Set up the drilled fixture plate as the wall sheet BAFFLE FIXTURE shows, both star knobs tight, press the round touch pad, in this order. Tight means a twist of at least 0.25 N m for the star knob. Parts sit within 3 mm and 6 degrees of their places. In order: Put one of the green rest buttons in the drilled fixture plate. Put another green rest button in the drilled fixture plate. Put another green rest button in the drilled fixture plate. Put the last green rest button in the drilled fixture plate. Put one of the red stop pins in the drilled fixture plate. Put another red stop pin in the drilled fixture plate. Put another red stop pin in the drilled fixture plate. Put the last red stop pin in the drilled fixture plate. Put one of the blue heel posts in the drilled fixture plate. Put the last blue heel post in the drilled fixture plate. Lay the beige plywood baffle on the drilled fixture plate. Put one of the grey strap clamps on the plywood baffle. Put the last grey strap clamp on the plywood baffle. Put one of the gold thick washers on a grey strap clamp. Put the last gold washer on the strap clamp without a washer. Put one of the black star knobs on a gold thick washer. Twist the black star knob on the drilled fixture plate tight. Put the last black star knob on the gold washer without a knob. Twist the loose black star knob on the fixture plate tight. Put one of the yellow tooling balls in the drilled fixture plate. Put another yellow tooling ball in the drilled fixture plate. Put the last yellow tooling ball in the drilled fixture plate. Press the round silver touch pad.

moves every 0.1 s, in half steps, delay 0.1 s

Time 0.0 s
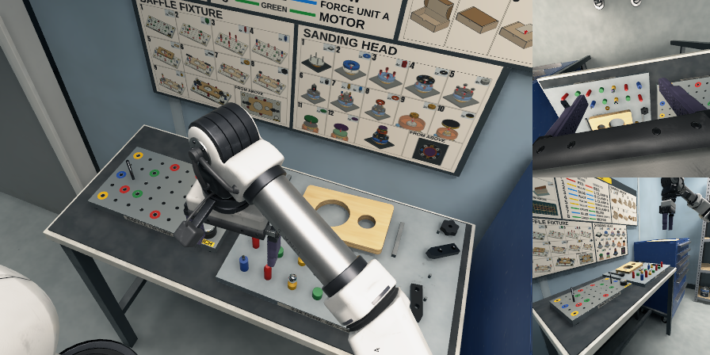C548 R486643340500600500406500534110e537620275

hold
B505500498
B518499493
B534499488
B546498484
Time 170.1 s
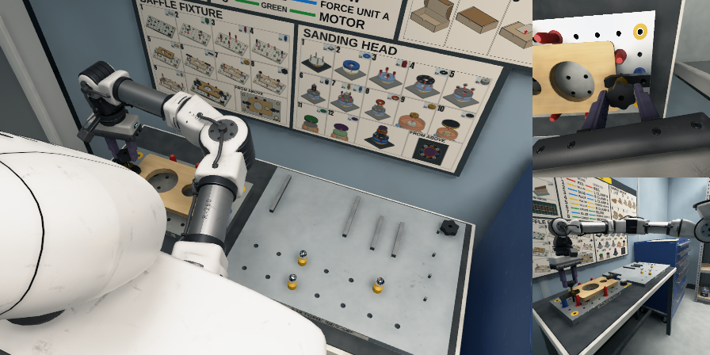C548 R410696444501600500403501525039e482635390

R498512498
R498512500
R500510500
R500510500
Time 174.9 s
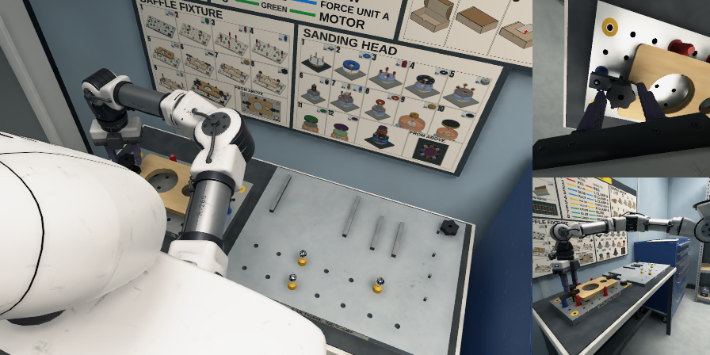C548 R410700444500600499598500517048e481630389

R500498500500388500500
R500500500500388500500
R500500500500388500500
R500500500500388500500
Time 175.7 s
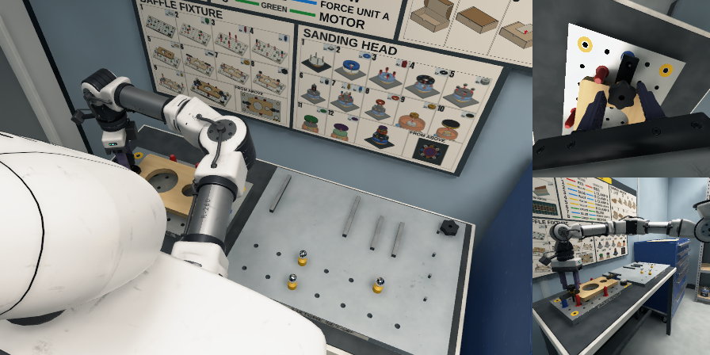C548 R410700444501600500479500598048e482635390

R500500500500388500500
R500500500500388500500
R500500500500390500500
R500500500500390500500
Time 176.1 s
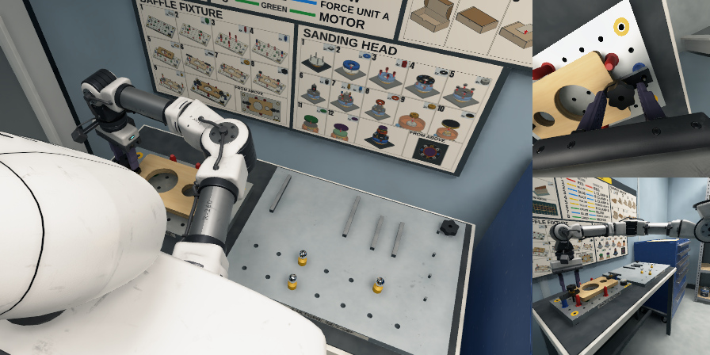C548 R409700444500600501414500552048e482637390

R500500500500388500500
R500500500500388500500
R500500500500388500500
R500500500500396498500
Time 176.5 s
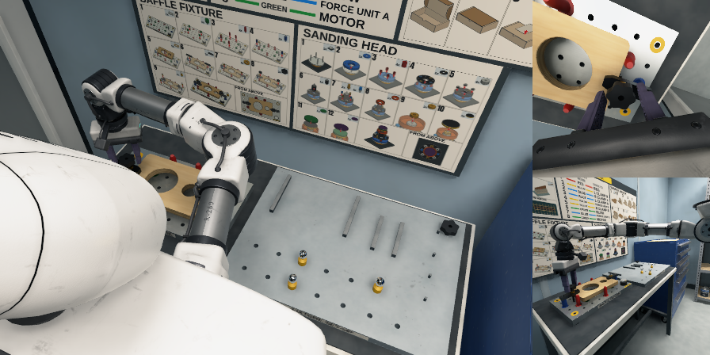C548 R409700444500600501403500474048e482639390

R500500500500434498500
hold
R500500500500496500500
R500500500500500500477
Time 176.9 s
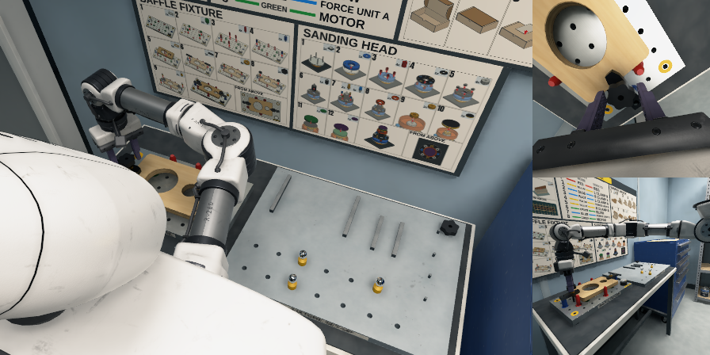C548 R410700444500600500421500439048e482639390

hold
hold
hold
R500502498
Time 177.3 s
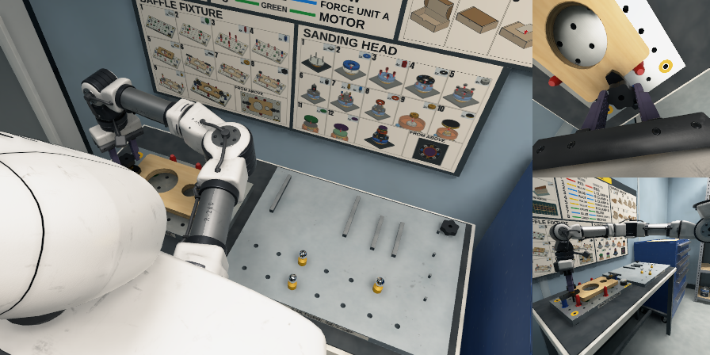C548 R410700444500600501421500439039e482639390

hold
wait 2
R500500498500544500500
R500500498500590500500
R500500498500610500500
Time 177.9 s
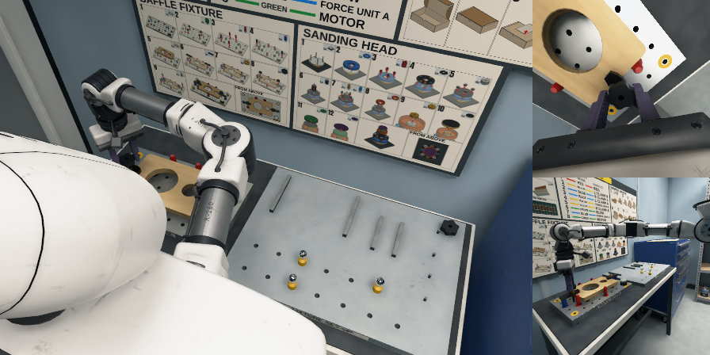C548 R410700444500600501415500448039e482639390

R500500500500612500500
R500500498500612500500
R500500498500614500500
R500500498500612500500
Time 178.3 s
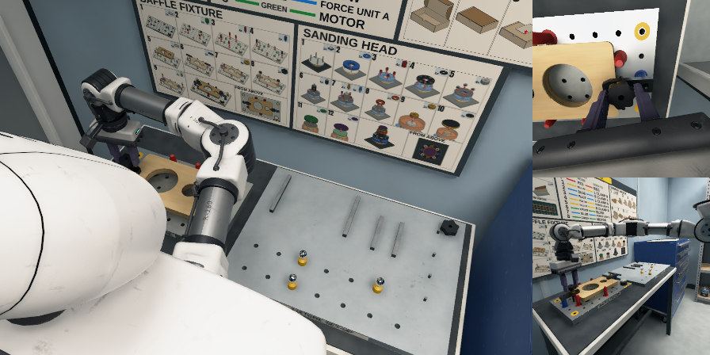C548 R410700444501600500406500534039e482638390

R500500498500612500500
R500500498500612500500
R500500498500612500500
R500500498500612500500
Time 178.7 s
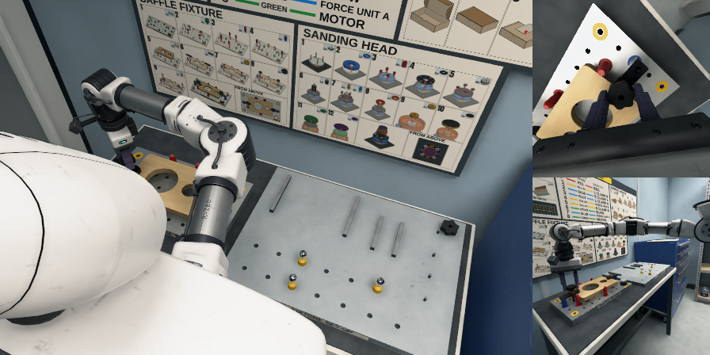C548 R410700444501600500460500592039e482636390

R500500498500612500500
R500500498500612500500
R500500498500610500500
R500500500500610500500
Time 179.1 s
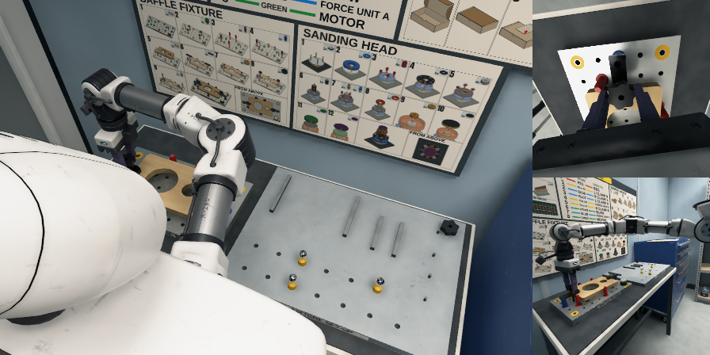C548 R410700444500600500539500592039e481634390

R500500500500612500500
R500500500500612500500
R500500500500612500500
R500500498500612500500
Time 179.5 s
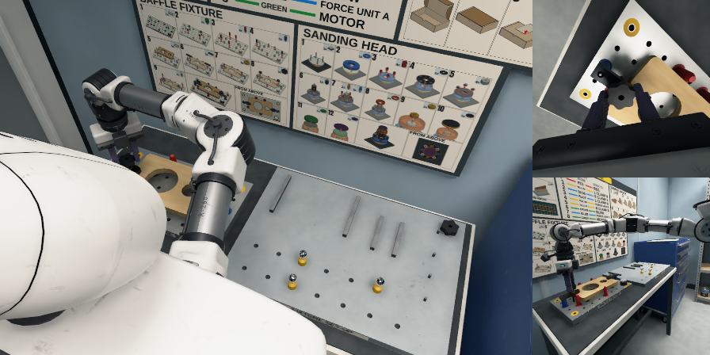C548 R410700444500600499593500536039e481632389

R500500498500612498500
R500500498500612498500
R500500498500612500500
R500500498500610500500
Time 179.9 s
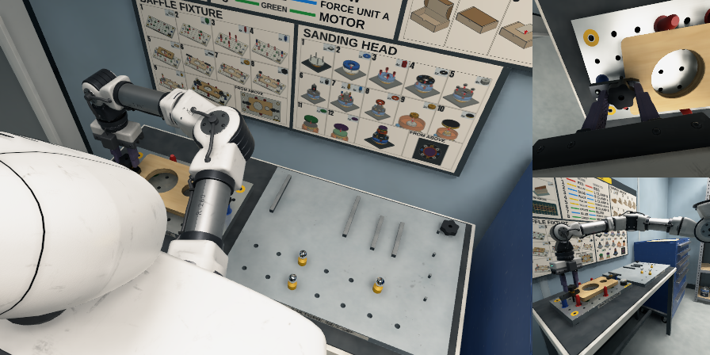C548 R410700444500600500590500457039e480629389

R500500498500610500500
R500500498500612500500
R500500498500612500500
R500500498500612500500
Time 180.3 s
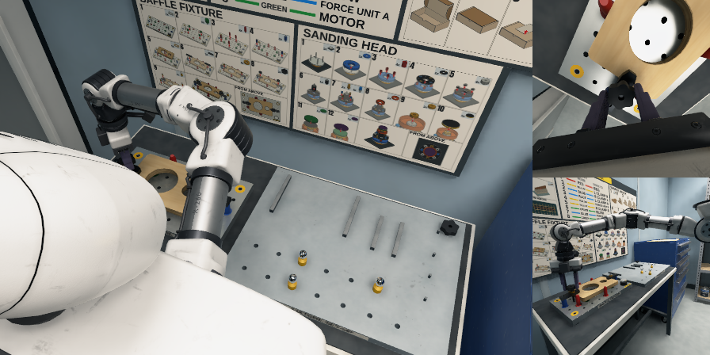C548 R410700444500600500532501405039e479626388

R500500500500604500514
R500500500500566500509
R500500500500526500500
hold
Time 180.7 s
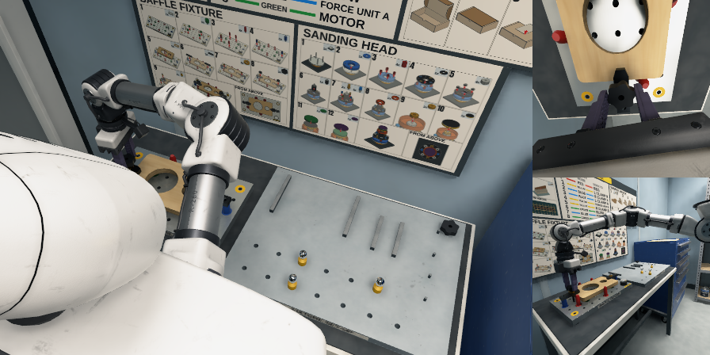C548 R410700444500600501473500404039e478623388

hold
R500500500
R500500500500492500500
R500500500500456500500
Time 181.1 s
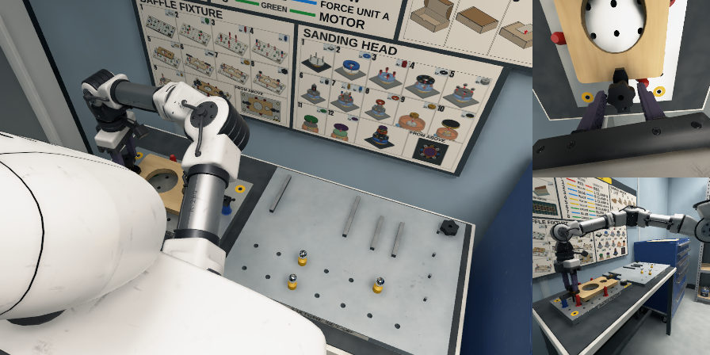C548 R410700444500600500473500404048e478623388

R500500500500414500500
R500500500500392500500
R500500500500390500500
R500500500500390500500
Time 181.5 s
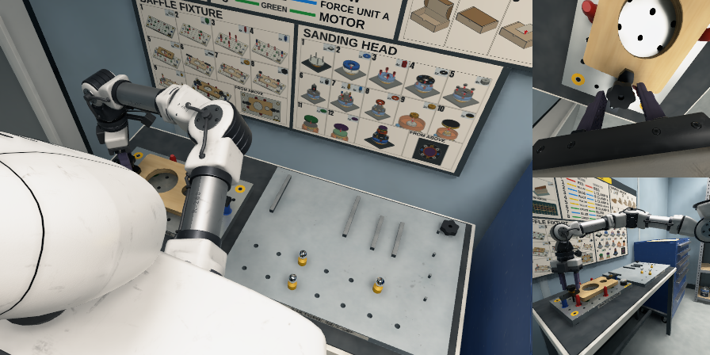C548 R410700444500600500523500403048e479625388

R500500500500388500500
R500500500500388500500
R500500500500388500500
R500500500500388500500
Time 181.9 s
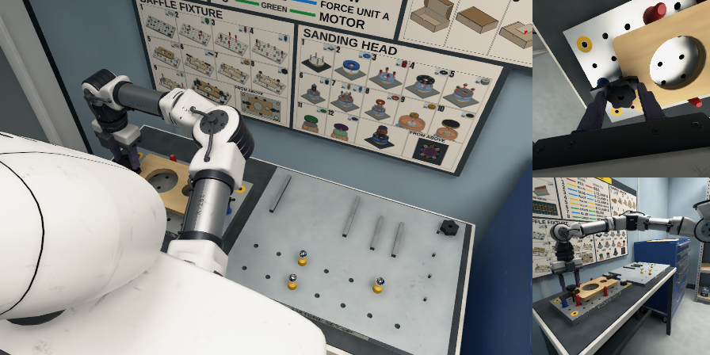C548 R410700444500600500591500458048e480629389

R500500500500390500500
R500500500500390500500
R500500500500388500500
R500502500500388500500
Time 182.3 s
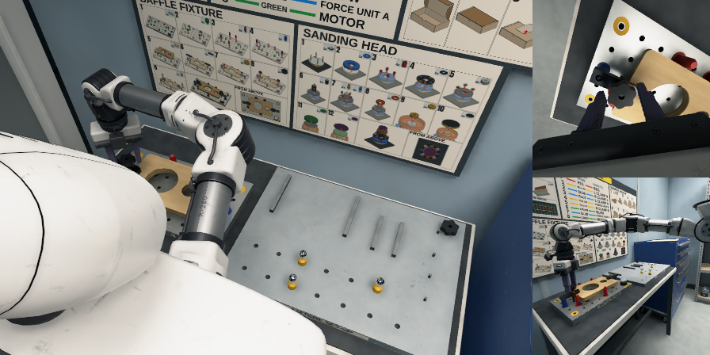C548 R410700444500600500596500527048e481632389

R500500502500388500500
R500500502500388500500
R500500500500390500500
R500500498500390500500
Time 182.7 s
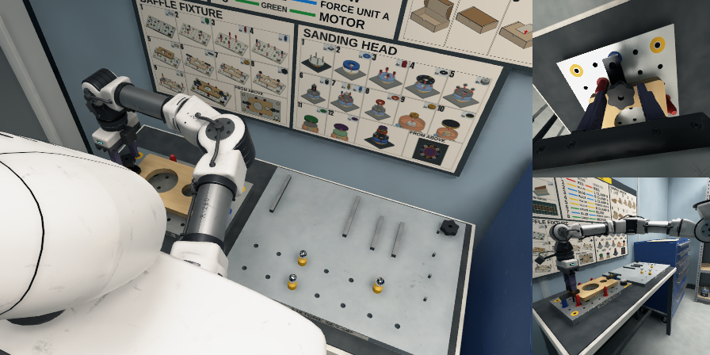C548 R410700444500600500537500593048e481634390

R500500498500388500500
R500500500500388500500
R500500500500388500500
R500500500500390500500
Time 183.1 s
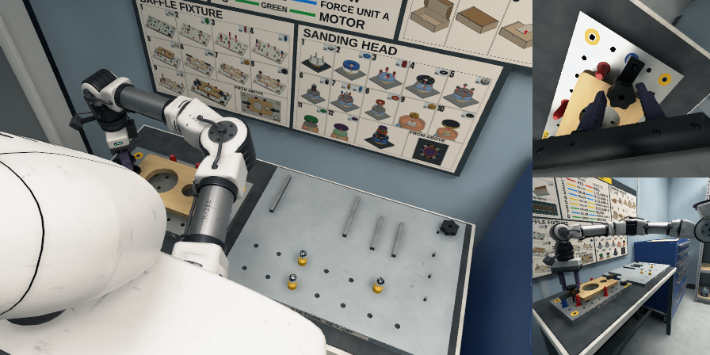C548 R410700444501600500459500591048e482636390

R500500498500390500500
R500500500500388500500
R500500500500388500500
R500500500500388500500
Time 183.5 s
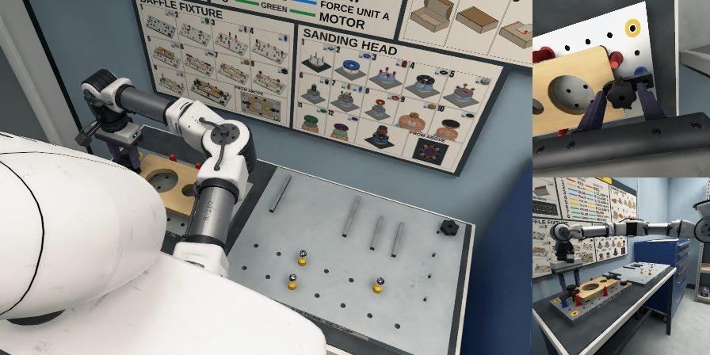C548 R410700444500600500410500543048e482638390

R500500500500388500500
R500500502500388500500
R500500502500396500500
R498500500500434500500
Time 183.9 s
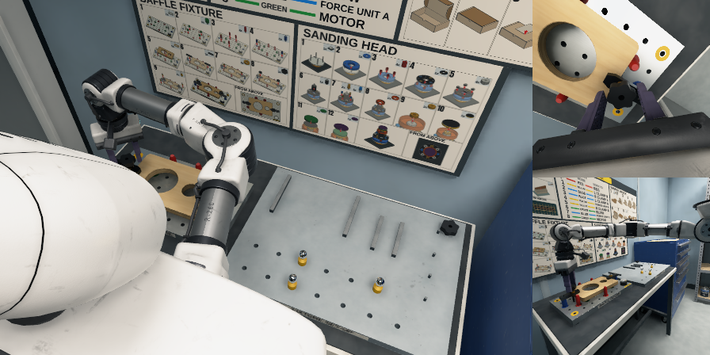C548 R410700444500600501411500455048e482639390

hold
R500500500500496498500
R500500500500500498477
hold
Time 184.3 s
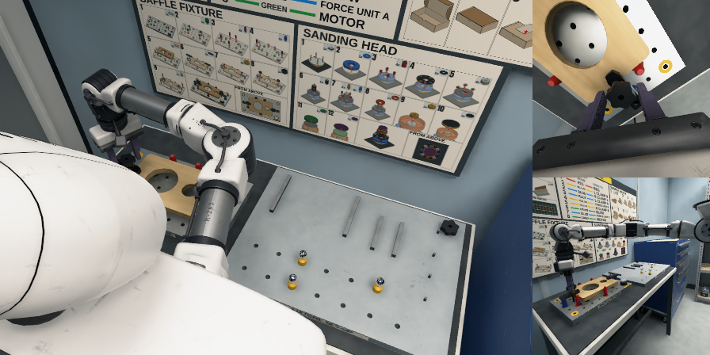C548 R410700444500600500421500438048e482640390

hold
R500502500
hold
hold
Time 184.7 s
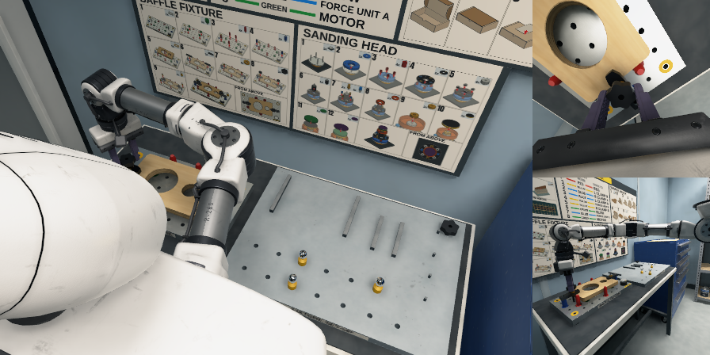C548 R410700444500600500421501438039e482640390

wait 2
R500502500500544502500
R500502500500590502500
R500502498500610500500
R500502498500612500500
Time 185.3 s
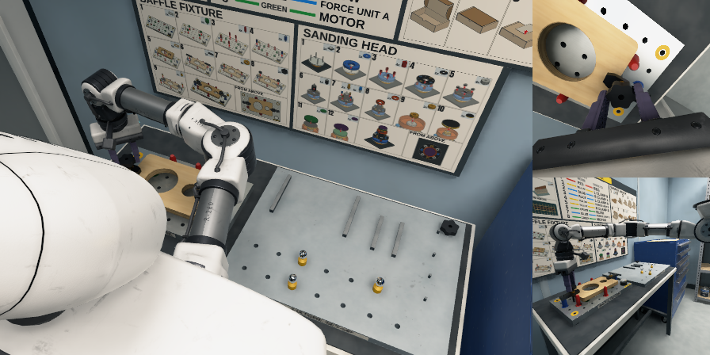C548 R410700444500600501406500465039e482639390

R500502500500612502500
R500502500500612500500
R500502500500612500500
R500502500500612502500
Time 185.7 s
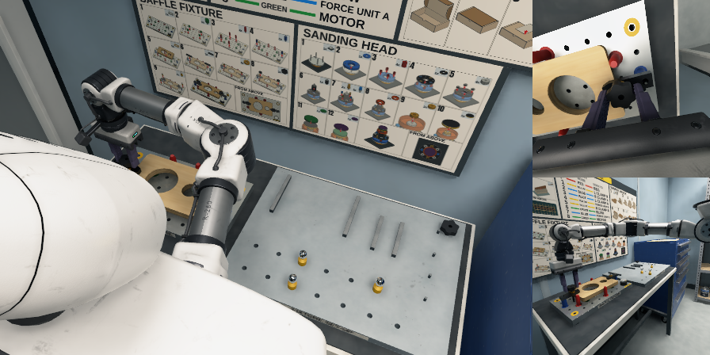C548 R410700444501600500415500553039e482638390

R500502500500610500500
R500500500500610500500
R500502500500612500500
R500502498500612500500
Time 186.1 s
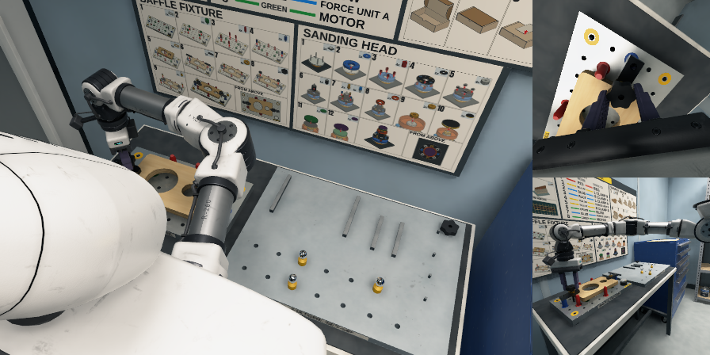C548 R410700444500600500479500598039e482636390

R500502500502612500500
R500502500500612500500
R500500500500612500500
R500500500500612500500
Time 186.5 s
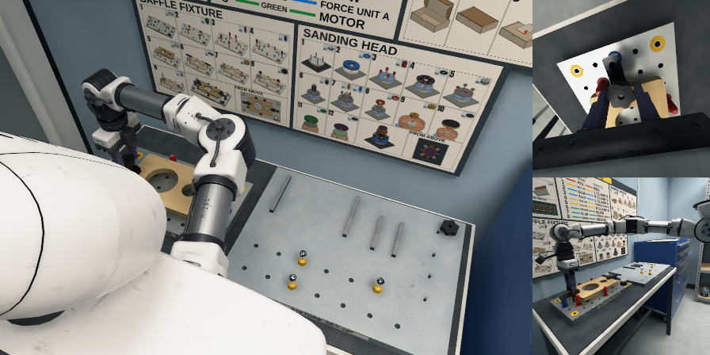C548 R410700444500600499556500583039e481634390

R500500500500612500500
R500500500500612500500
R500500498500612500500
R500502498500612500500
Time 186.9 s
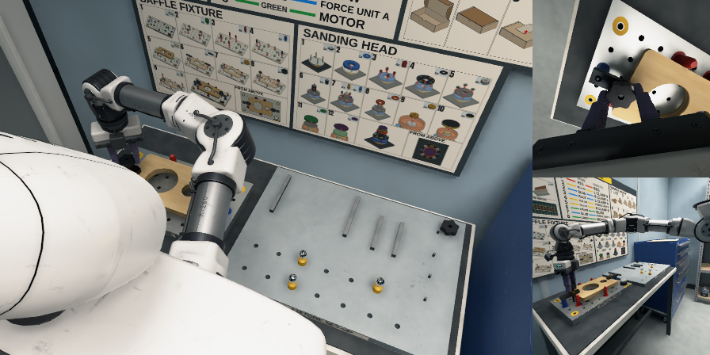C548 R410700444500600500599500516039e481632389

R500502500500610500500
R500502500500610500500
R500502500500612500500
R502502500500612500500
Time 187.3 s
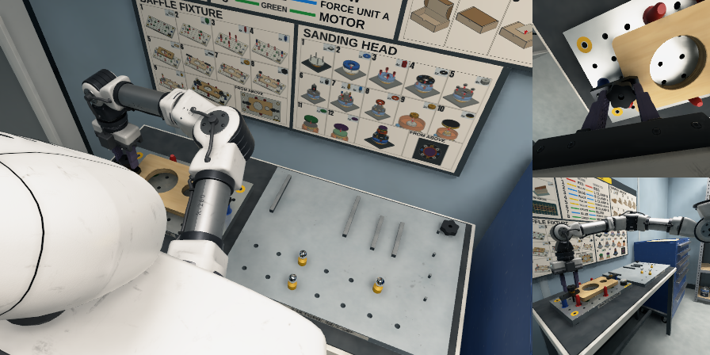C548 R410700444499600500580500440039e480629389

R502502500500612500500
R502502500500612500500
R502502500500612500500
R500500500500604500514
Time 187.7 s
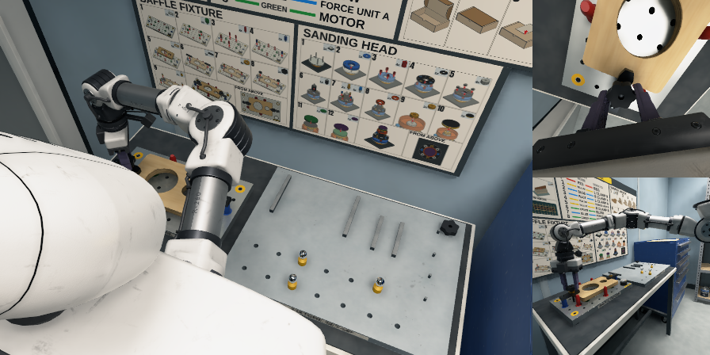C548 R410700444500600500512500401039e479626388

R502500500500566500509
R502500500500526500500
hold
R500500500500492500500
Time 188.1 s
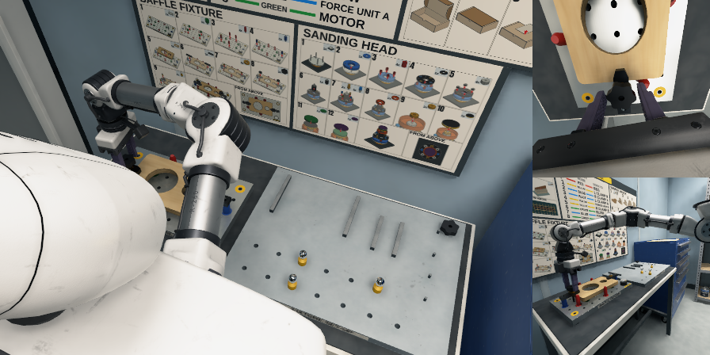C548 R410701444500600500472500404048e478624388

R498500500500454500500
R498500500500414500500
R498500500500394500500
R500500500500390500500
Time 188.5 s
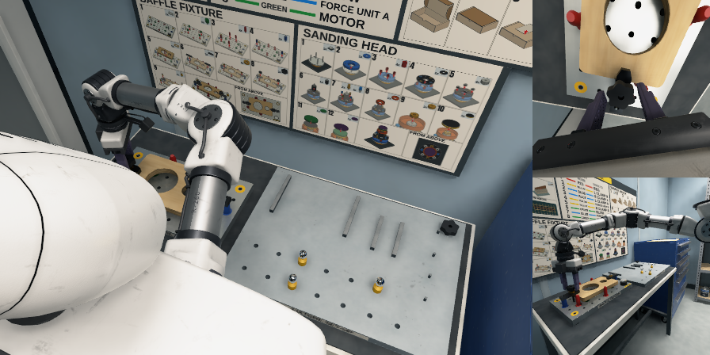C548 R410701444500600500513500401048e479625388

R500500500500388500500
R500500500500388500500
R500500500500388500500
R500500500500388500500
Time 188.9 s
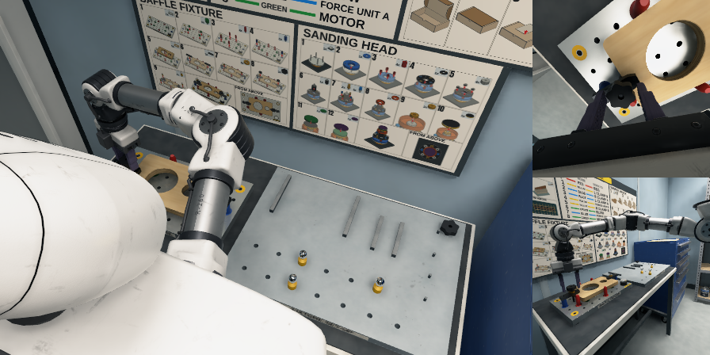C548 R410701444500600500581500441048e480629389

R500500500500390500500
R500502500500390500500
R500500500500388500500
R502500500500388500500
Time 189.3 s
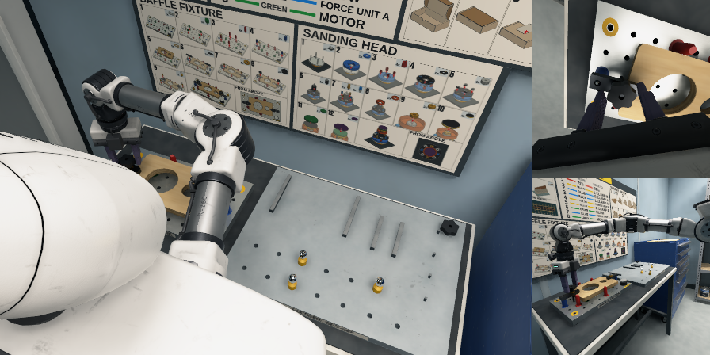C548 R410701444500600499599500517048e481632389

R500500500500388500500
R500502500500388500500
R500502500500390500500
R500500500500390500500
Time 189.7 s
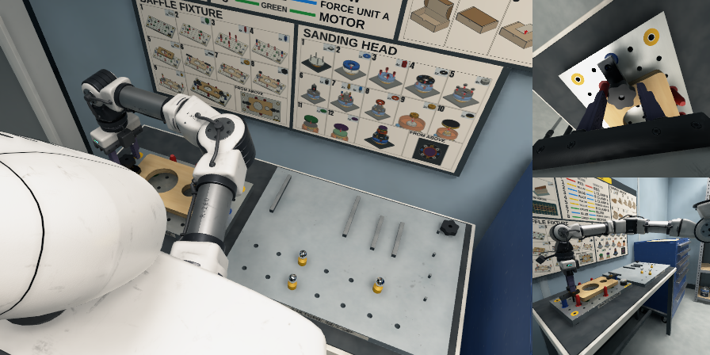C548 R410701444501600500555500583048e481634390

R500500500500388500500
R500500500500388500500
R500500500500388500500
R498500500500388500500
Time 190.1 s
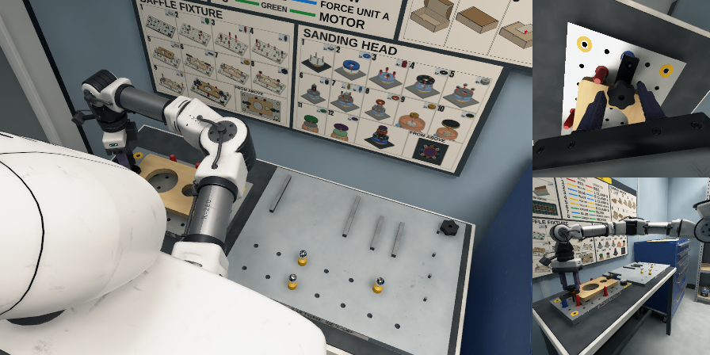C548 R410701444501600500478500598048e482636390

R500500500500390500500
R500500500500390500500
R500500500500388500500
R500500500500388500500
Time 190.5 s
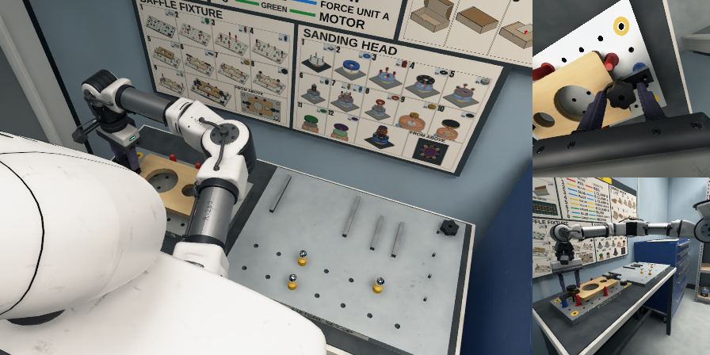C548 R410701444500600501415500552048e482638390

R500500500500388500500
R500500500500388500500
R500500500500390500500
R500500500500396498500
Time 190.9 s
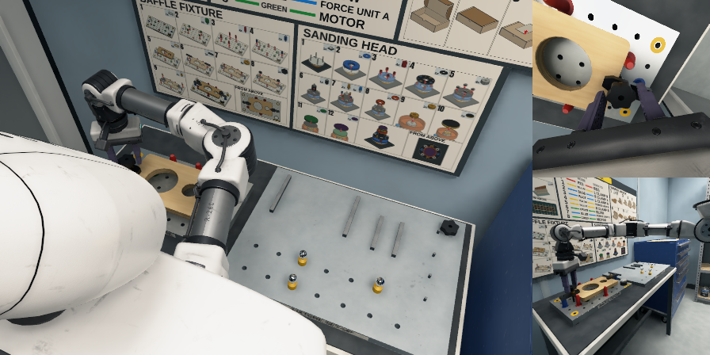C548 R410701444500600501404500474048e482639390

R500500500500434498500
R500500500500474500500
R500500500
R500500500500500500477
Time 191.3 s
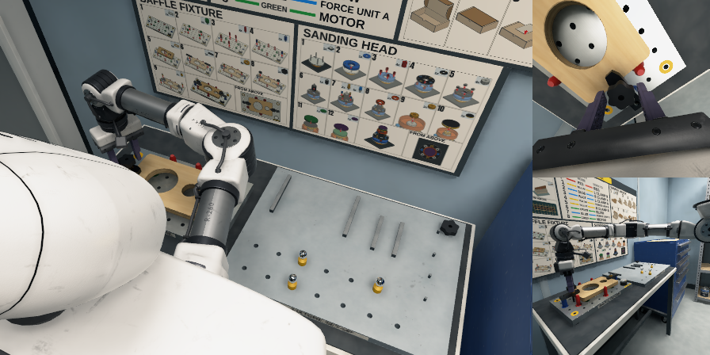C548 R410701444500600501421500438048e482640390

hold
hold
hold
hold
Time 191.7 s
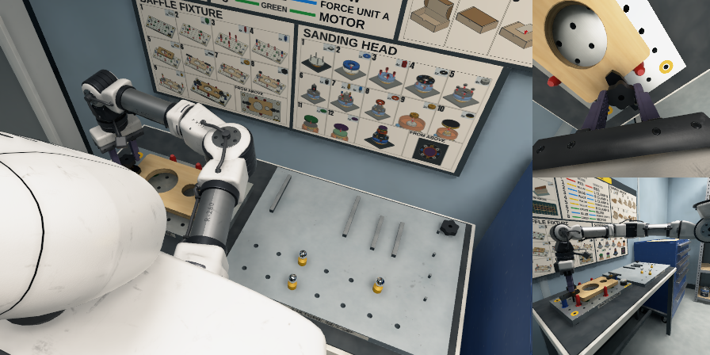C548 R410701444500600501421500438039e482640390

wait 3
R500500500500546500500
R500500500500590500500
R500500500500610500500
R500500500500612500500
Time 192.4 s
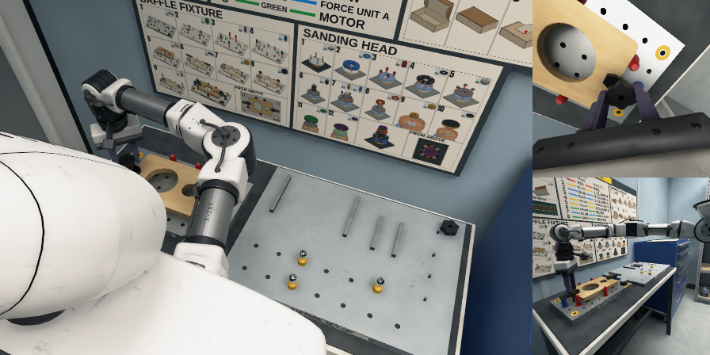C548 R410701444500600501403500475039e482639390

R500500498500612500500
R500500498500612500500
R500500500500610500500
R500500500500610500500
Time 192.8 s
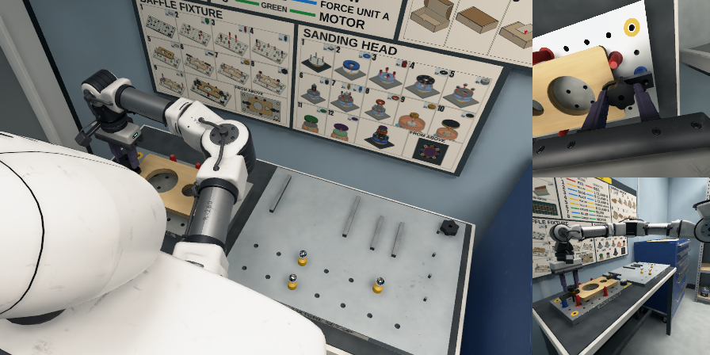C548 R410701444501600500415500553039e482638390

R500500500500612500500
R500500500500612500500
R500500500500612500500
R500500500500612500500
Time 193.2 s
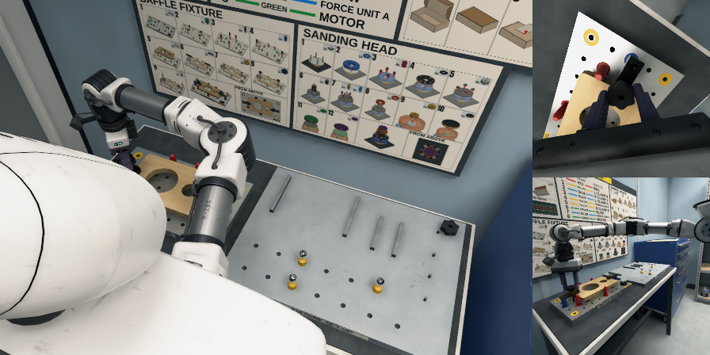C548 R410701444501600500479500598039e481636390

R500500500500612500500
R500500500502612500500
R500500500502612500500
R500500500500612500500
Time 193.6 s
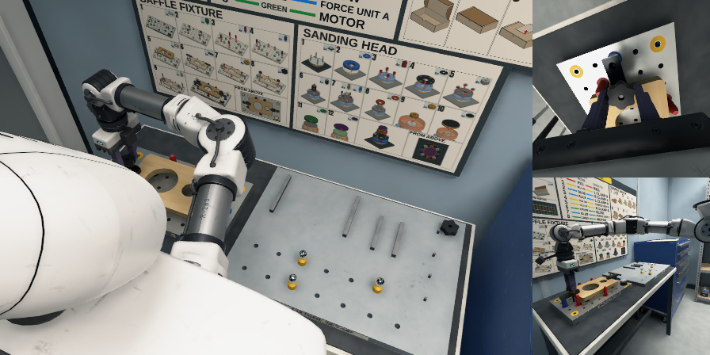C548 R410701444500600499557500582039e481635390

R500500500500612500500
R500500500500612500500
R500500500500610500500
R500500500500610500500
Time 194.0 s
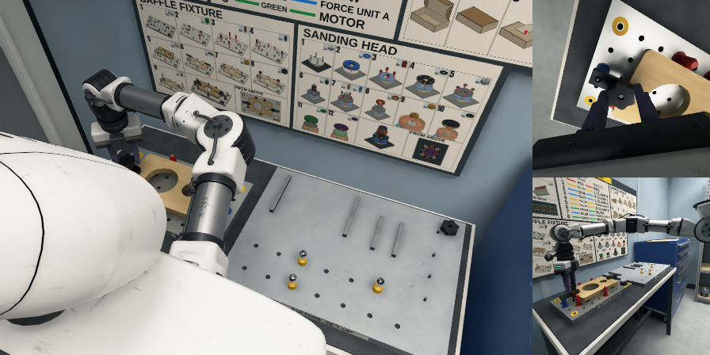C548 R410701444500600500599500516039e481632389

R500500500500612500500
R500500500500612500500
R500500500500612500500
R500500500500612500500
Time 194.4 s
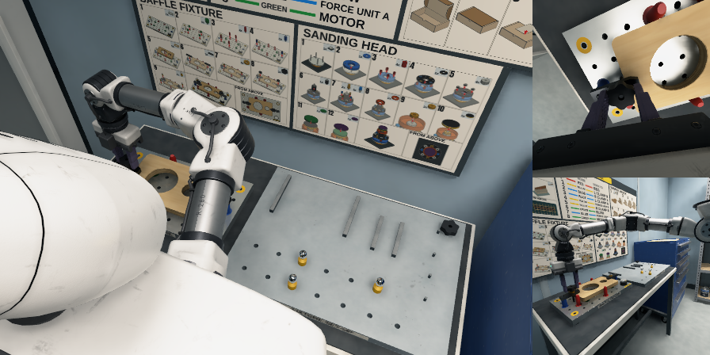C548 R410701444499600500580500440039e480630389

R500500500500612500500
R500500500500612500500
R500500500500612500500
R500500500500604500514
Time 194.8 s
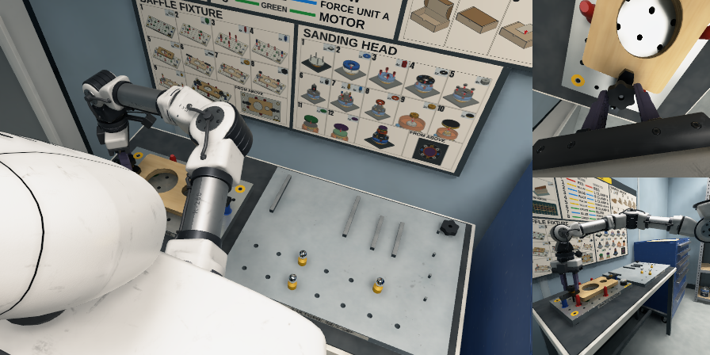C548 R410701444500600500511500401039e479626388

R500500500500566500509
R500500500500526500500
hold
hold
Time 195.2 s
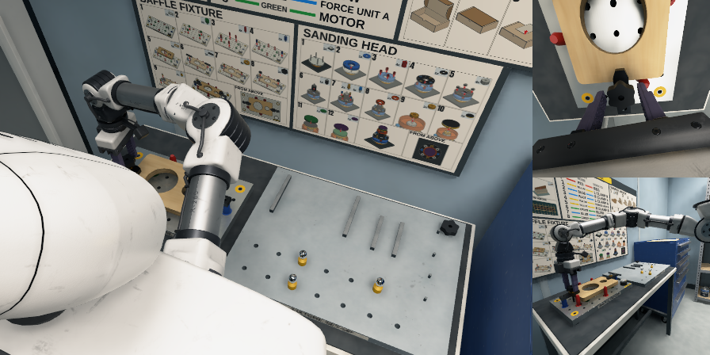C548 R410701444500600500472500404048e478624388

hold
R500500500500492500500
R500500500500454500500
R500500500500414500500
R500500500500394500500
